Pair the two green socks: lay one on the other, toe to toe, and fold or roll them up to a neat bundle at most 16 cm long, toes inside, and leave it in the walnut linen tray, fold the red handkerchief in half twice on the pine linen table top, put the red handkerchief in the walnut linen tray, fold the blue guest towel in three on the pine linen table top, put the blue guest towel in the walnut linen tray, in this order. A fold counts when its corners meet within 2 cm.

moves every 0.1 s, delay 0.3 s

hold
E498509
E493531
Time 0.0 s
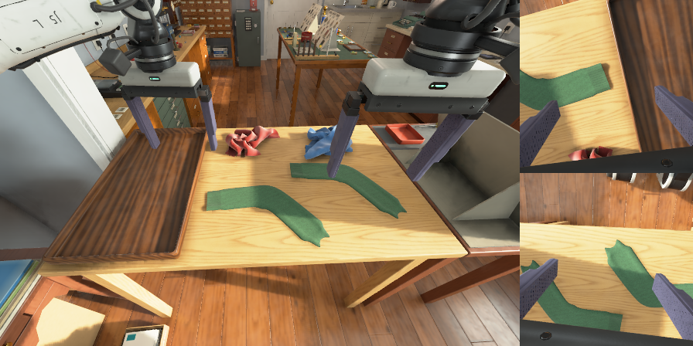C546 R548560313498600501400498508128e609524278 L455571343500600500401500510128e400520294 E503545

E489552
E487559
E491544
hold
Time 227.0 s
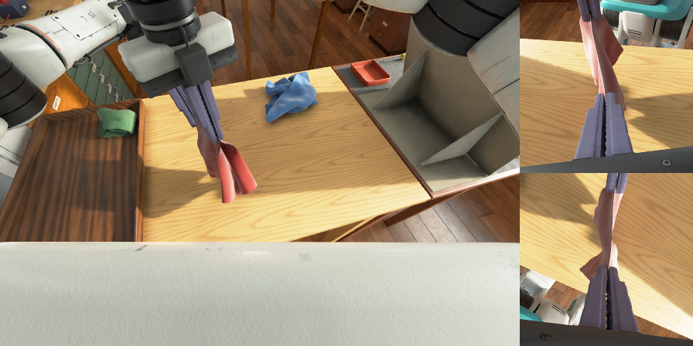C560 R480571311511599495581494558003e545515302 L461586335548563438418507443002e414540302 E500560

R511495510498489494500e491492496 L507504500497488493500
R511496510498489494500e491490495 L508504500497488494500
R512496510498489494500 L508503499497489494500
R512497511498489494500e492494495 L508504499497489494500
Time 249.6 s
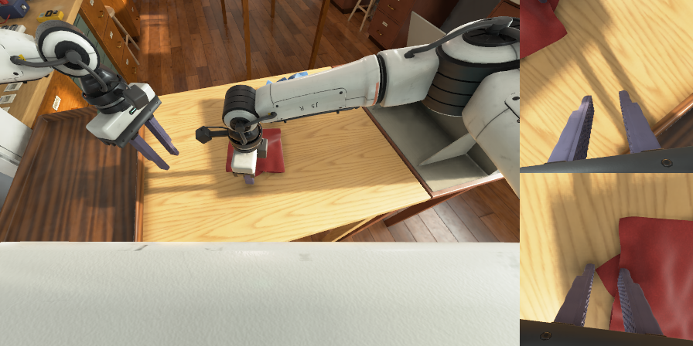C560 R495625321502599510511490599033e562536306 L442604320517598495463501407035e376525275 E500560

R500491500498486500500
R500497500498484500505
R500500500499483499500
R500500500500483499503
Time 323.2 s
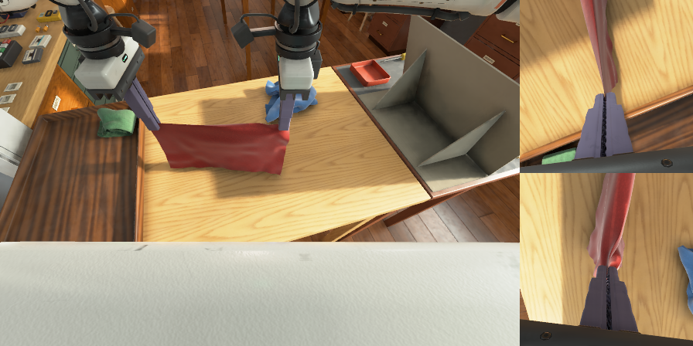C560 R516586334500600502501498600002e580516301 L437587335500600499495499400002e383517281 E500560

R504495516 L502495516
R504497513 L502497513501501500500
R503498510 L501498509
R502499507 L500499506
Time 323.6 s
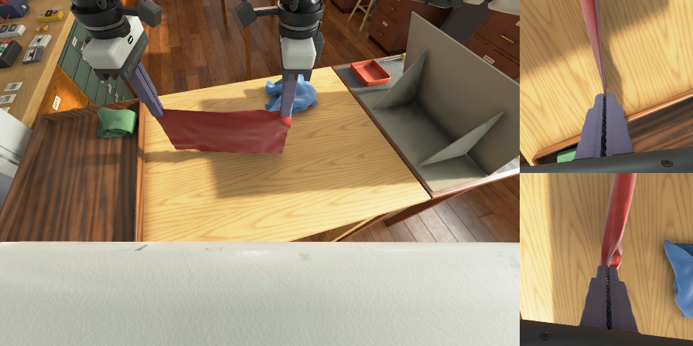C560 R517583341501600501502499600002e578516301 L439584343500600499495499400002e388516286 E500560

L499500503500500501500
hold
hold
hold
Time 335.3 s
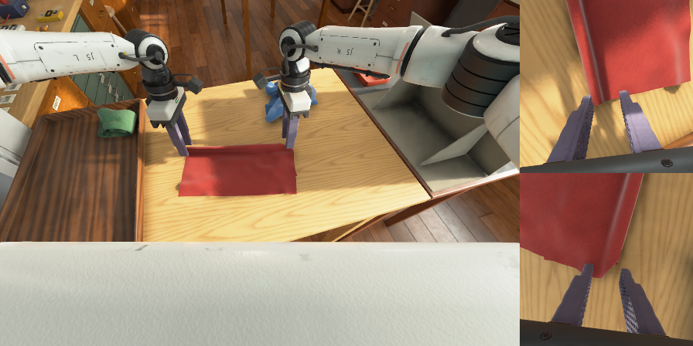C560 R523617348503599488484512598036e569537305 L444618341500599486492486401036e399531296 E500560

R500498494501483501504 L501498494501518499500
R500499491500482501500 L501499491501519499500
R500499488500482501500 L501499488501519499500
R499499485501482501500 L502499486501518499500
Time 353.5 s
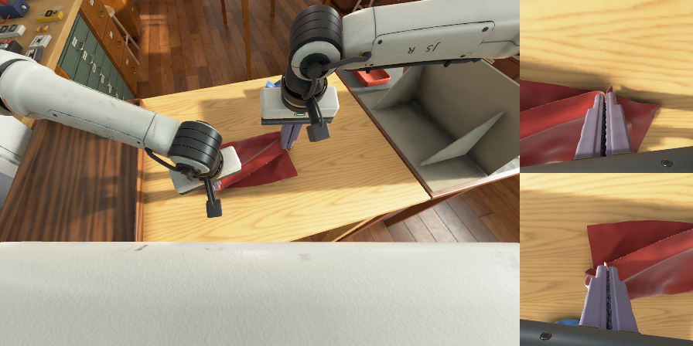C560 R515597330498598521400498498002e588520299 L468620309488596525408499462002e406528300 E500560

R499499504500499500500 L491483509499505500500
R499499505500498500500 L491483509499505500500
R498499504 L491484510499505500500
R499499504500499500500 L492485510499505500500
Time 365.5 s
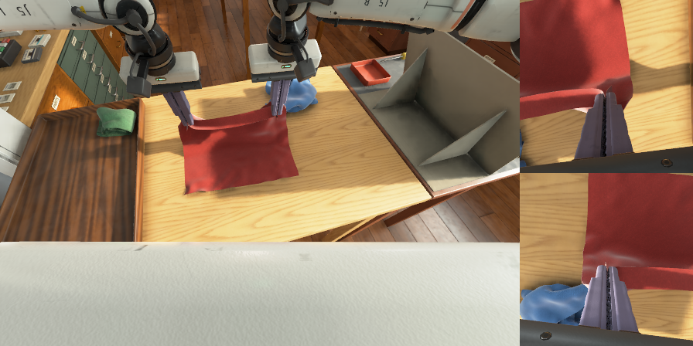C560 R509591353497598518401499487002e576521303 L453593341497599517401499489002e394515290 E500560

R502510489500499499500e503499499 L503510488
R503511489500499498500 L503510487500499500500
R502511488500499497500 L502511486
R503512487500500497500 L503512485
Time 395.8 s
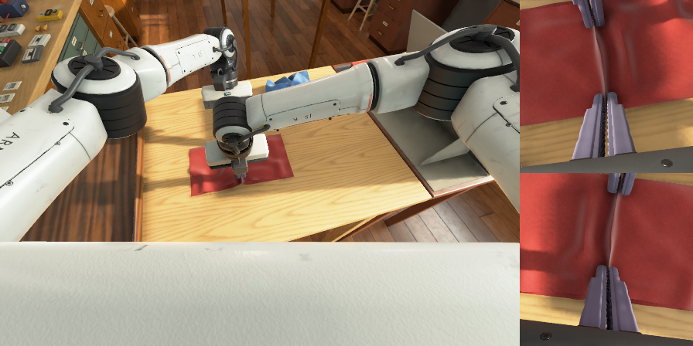C560 R486624318498598519599498517003e559538306 L480623349507594466401502486005e447546305 E500560

R500485500 L501484500
R500482500 L500482499
R500481499 L500482498
R500482499 L500483499
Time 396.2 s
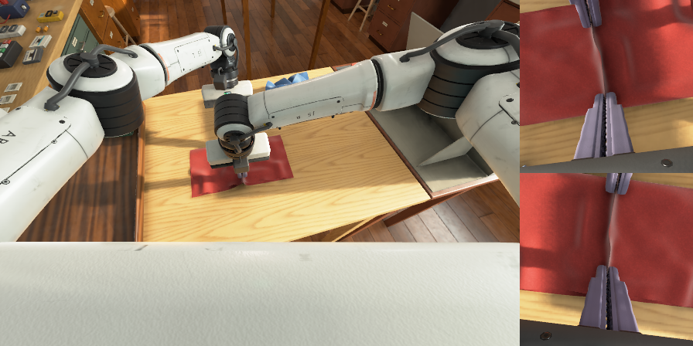C560 R487622318498598519599498517003e560537305 L480622349506594466401501486003e446544305 E500560

R500486498 L500487499
R500492499 L500493500
L500498500
hold
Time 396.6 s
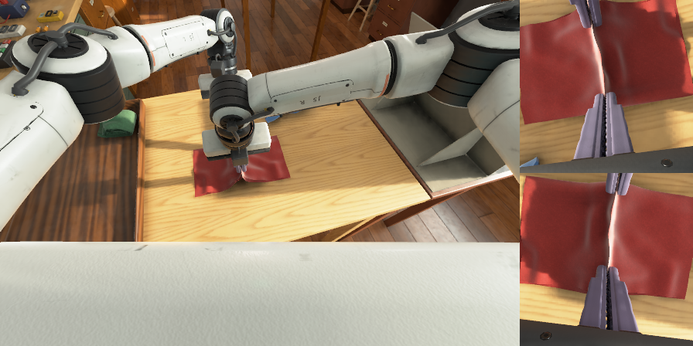C560 R487614318498598519599498517003e561533306 L480614349506594466401501486003e442539306 E500560

hold
hold
hold
R500501499
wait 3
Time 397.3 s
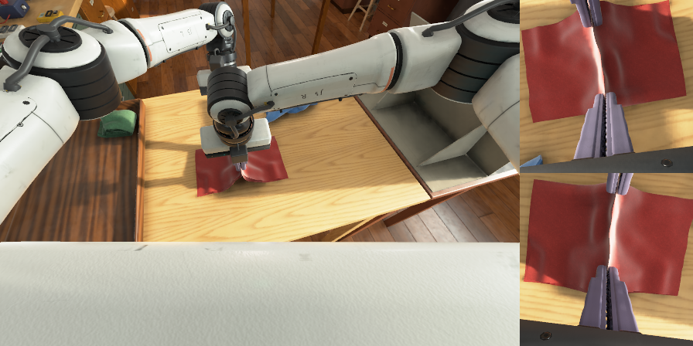C560 R487612317499598519599498517003e561532305 L480612349506594466401501486003e442538306 E500560

hold
R500493499 L500492500500499500500
R499484499500499500500 L500483500
R500478498 L499477500
R501476498 L499475499500499500500
R501475498500499499500 L499474499
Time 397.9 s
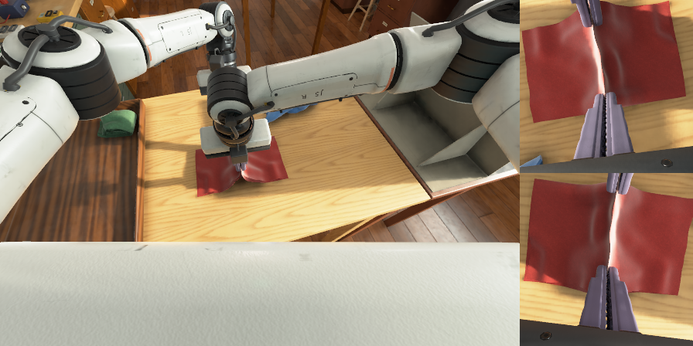C560 R486611317498598519599498517003e562531305 L480611348506594466401501486003e441538306 E500560

R500474499 L499473498
R500475499499499500500 L499474498500499500500
R500477500499499500500 L499477500500498500500
R501479501500496500500 L499480500500495500500
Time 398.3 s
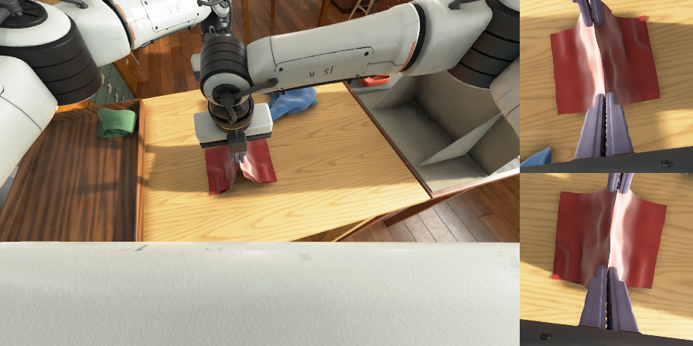C560 R487601317498598519598498518003e563526305 L479600348506594466401501484003e438532306 E500560

R502481501500492499500 L498481500500492500500
R503482501500490500500 L497481500500491499500
R504482503499490500500 L495481499500490499500
R504483504499490500500 L493483499500490500500
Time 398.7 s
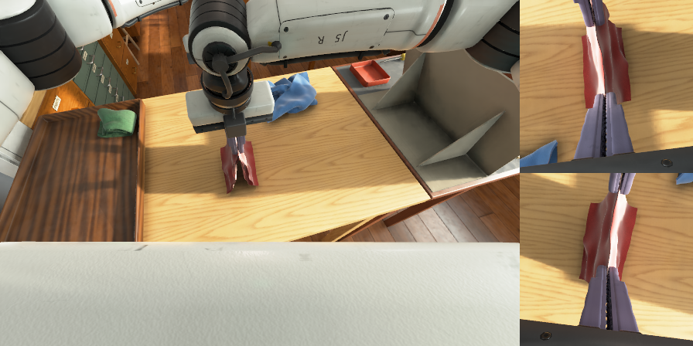C560 R487591317498598519598498522003e564521304 L479590348508594467402501480003e435526306 E500560

R504486503500491500500 L492486499500491500500
R504490504500491500500 L492490500499491500500
R504493504500490500500 L492494500499490500500e488493496
R503497505500487499500e506499498 L493497501500487500500
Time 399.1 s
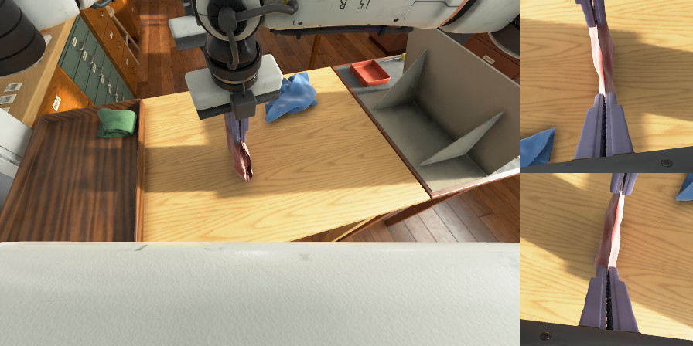C560 R489583318495598518593498536003e567518304 L477582347513594469406502466003e428522305 E500560

R502499508500484499500 L493499501500484500500
R502500511500484500500 L492500502500483500500
R502501514500484500500 L492501503500484500500
R502501517500483500500 L492502503500484500500
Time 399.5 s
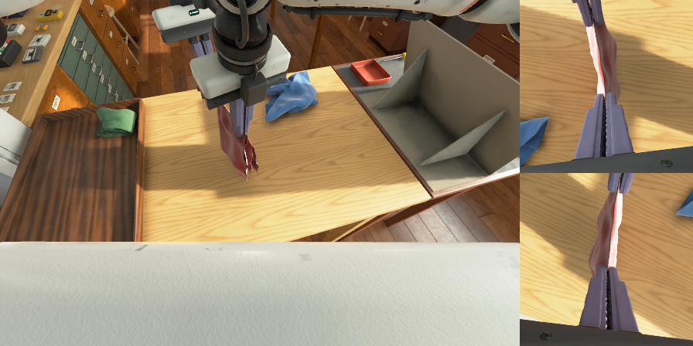C560 R491579320492598517586498551003e570516303 L474578347518594470413501452003e422518303 E500560

R501502519500483500500 L492502503500483500500
R501502521500484500500 L491501503500483500500
R501502522501484500500 L491501503500484500500
R501502522501483501500 L491502503500484500500
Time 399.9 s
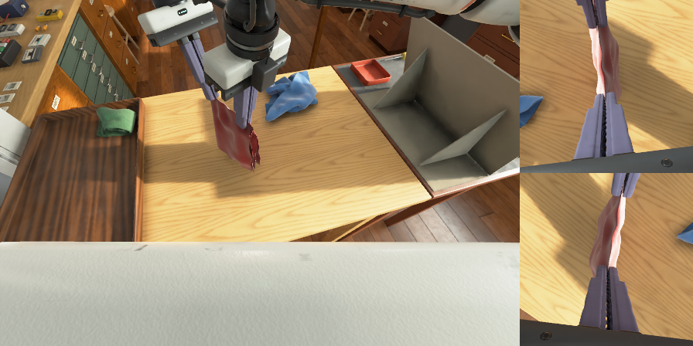C560 R492579326489598514571498571003e572518303 L470578348524594476427501431003e414518301 E500560

R501503521500483501500 L492502503500483500500
R501503521500483500500 L493502504500483500500
R501503520501483499500 L493502504500484500500
R501502519501484500500 L492502504500484500500e487495492
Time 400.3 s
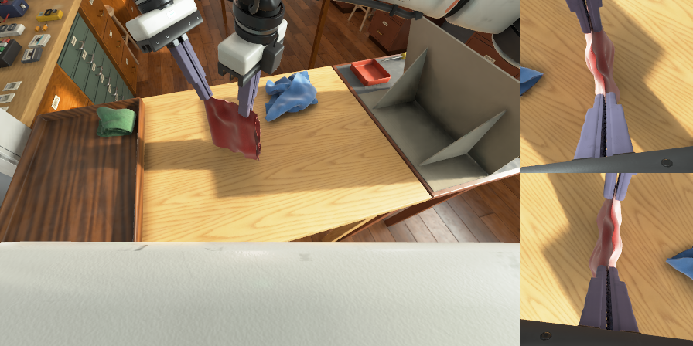C560 R493580336485598511551498586003e571521304 L467579350530594483447501415003e406518298 E500560

R500501516500484500500 L493501503500483500500
R500500513500483500500 L495501503500483500500
R500501510501484500500 L495501503500485500500
R501500506501491500500 L497500502500491500500
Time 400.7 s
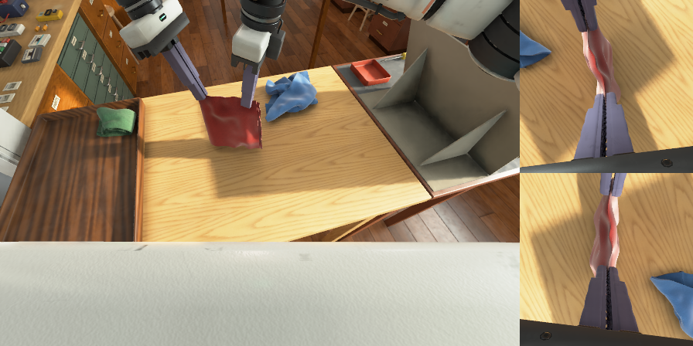C560 R494581346483598507528498596003e567524305 L463580351533594491470501405003e400517295 E500560

R501500502
R501500501500499499500
L499500500
L499500500500500500500
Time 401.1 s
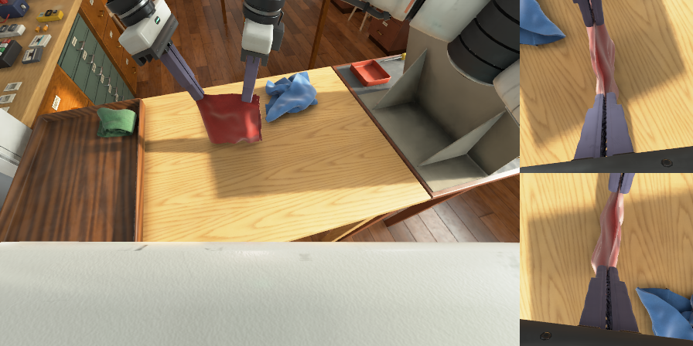C560 R494582351481598503507498600003e563525305 L462581352534594498490501400003e396516292 E500560

hold
hold
hold
hold
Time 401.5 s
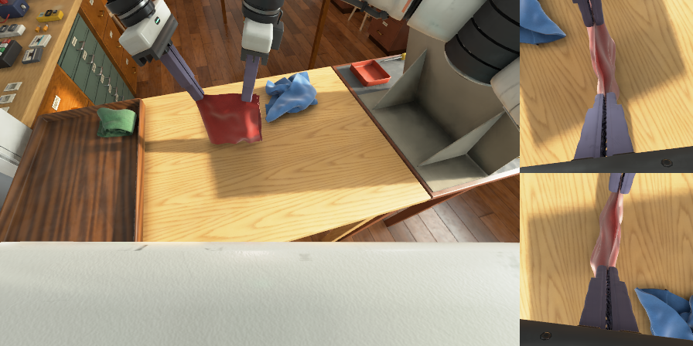C560 R494582351482598503506498600003e563525305 L462581352534594498491501400003e396516292 E500560

hold
hold
hold
hold
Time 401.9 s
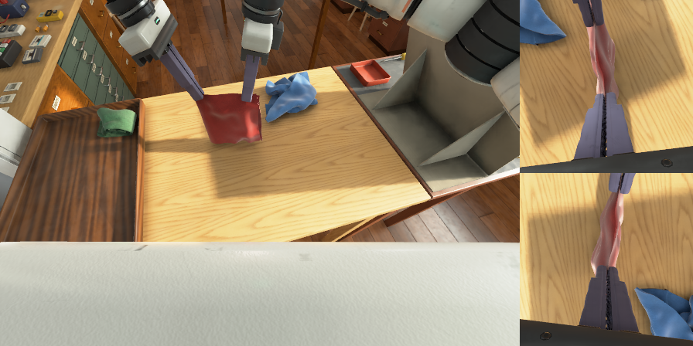C560 R494582351482598503506498600003e563525305 L462581352535594498491501400003e396516292 E500560

hold
R508502504501499500500 L506502504501498501500
R514503510501497500500 L512503507501497501500
R519504514501496500500 L517504509501497500500
R520505515502497499500 L518504511502496500500
R517506513502497499500 L515505509502496500500
R512506509502497499500 L511506505502496500500
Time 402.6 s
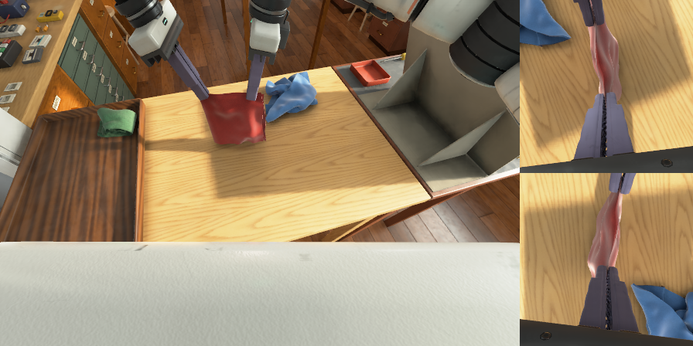C560 R498582354481598503503497600003e564526305 L465582354534594500494502400003e398516293 E500560

R507507500502498499500 L505508499
R504509491 L501509491501499500500
R502510484501500500500 L499510483501500500500
R502509479501500500500 L499509479501500501500
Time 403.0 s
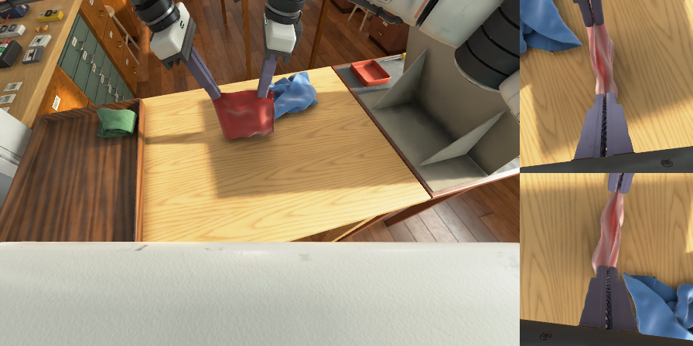C560 R504585359481598505499495600003e567527305 L472584357534594504499505400003e402517296 E500560

R502507478501500500500 L499507478502500501500e487494490
R502505479502500500500 L500506478
R502504479 L500505478502500500500
R502504479502500499500 L499504478
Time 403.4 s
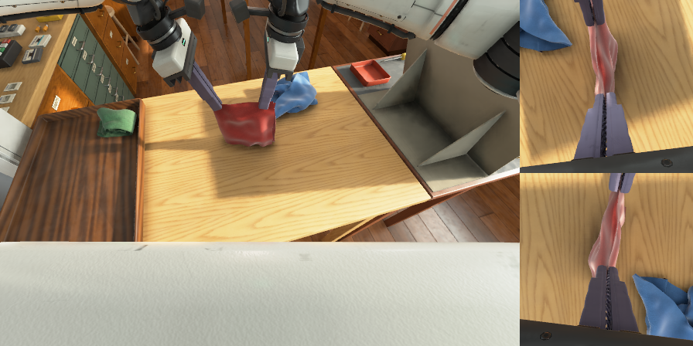C560 R504589351481598507498492600003e574529304 L472588350534594506500507400003e398517293 E500560

R502505478502500499500 L499504477502500501500
R502506479502500500500 L500505477502500501500
R502508479502500500500 L500507478502500501500
R502509479 L500510479502501500500
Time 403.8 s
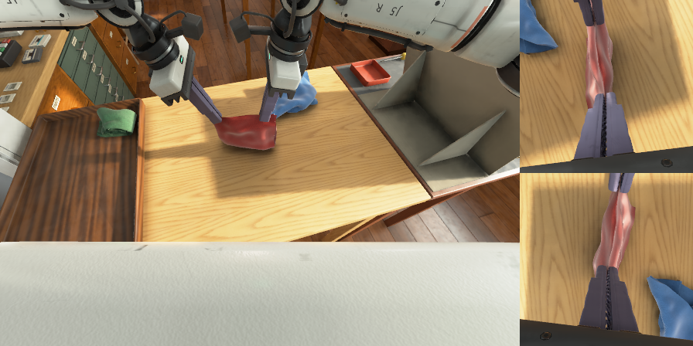C560 R505591342481598511498489599003e580530302 L472590341534593510500510401003e392515289 E500560

R502512480501500499500 L499512480e493498493
R502514481502500500500 L499514480501500501500
R502516481502500500500 L498515481502500501500
R502516482502500499500 L498516481503500501500
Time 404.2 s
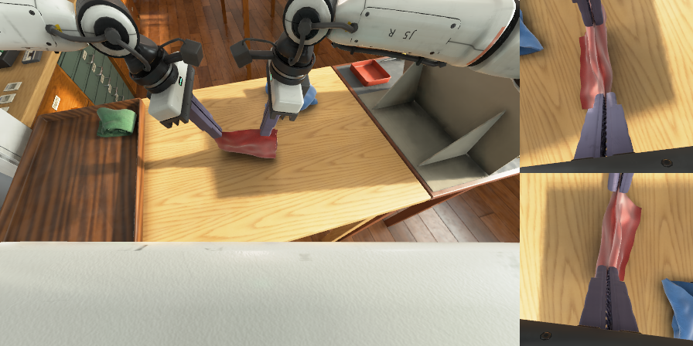C560 R505594333481597514498486599003e585531301 L473593331535593513499514401003e388515285 E500560

R501517482502500499500 L498517481
R502518481502500499500 L499518482502500501500
R502518481502500500500 L499519482502500501500
R502519481502501500500e501505499 L499519482502500501500
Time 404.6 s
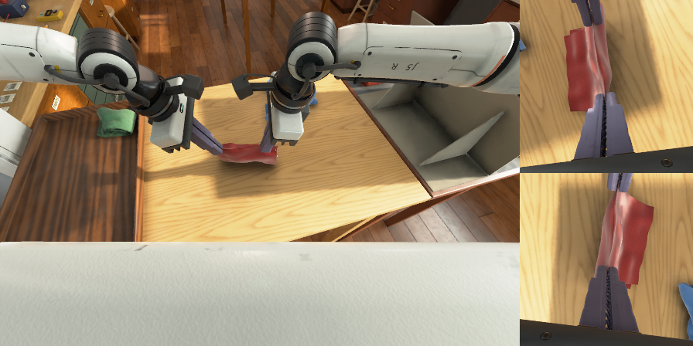C560 R505601325481597517497482598003e588533300 L473600323534593516499518402003e386515283 E500560

R502518482502501499500 L499518482502500500500e498507500
R502516483502500499500 L499517483502500500500
R502516483502500500500 L499516483
R502517484 L500516484501500501500
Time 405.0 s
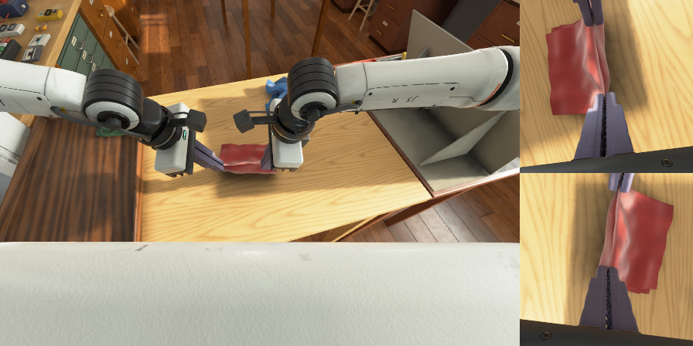C560 R506608317480596520498479598003e590535299 L473607316534592519499521402003e385517283 E500560

R501515484501500499500 L499515485501500501500
R501514485501500499500 L499514485501500501500e497517500
R501513486 L498513486e495521497
R501512487501500500500 L498513488501499501500
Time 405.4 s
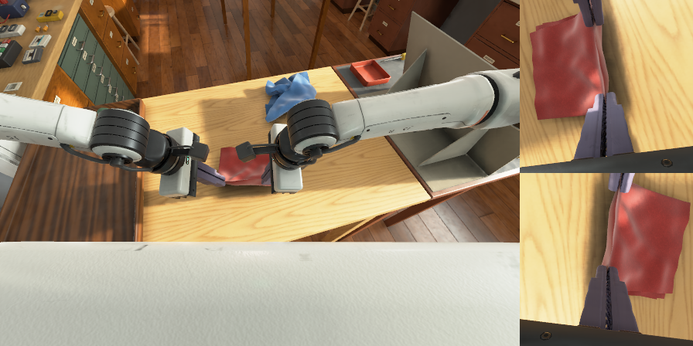C560 R506616311480595523498476597003e590540298 L474615309534592521499523403003e384522283 E500560

R501511489 L498511490
R501508491501500499500 L498508492501500501500
L498506495
R501502498
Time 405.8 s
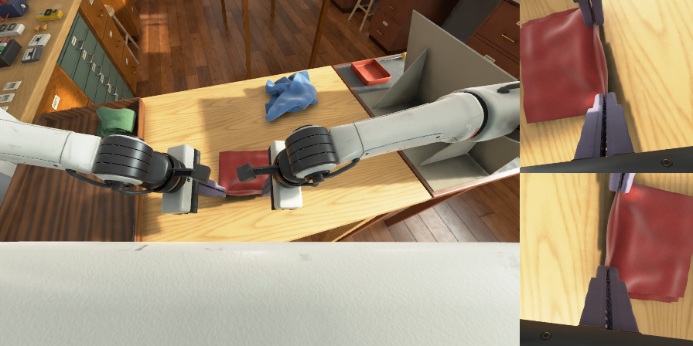C560 R506620305480595524498475597003e590543298 L474620303534591523499525403003e383529283 E500560

hold
hold
R501496504502501500500 L499495504502500500500
R501490509503501500500 L499489509504500500500
R500485512504500500500 L498484513504499501500
